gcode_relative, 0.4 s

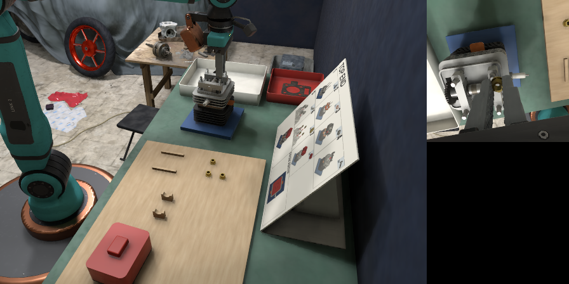R 651 11 992, 0 -1 -100, -35 -94 0, 12. Camera 544 -861 1442, 8 77 -63, 100 -10 0

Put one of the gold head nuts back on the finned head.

G91 G1 X-0.1 Y2.1 Z-8.4 A0.0 B-0.2 C2.6 S6.7
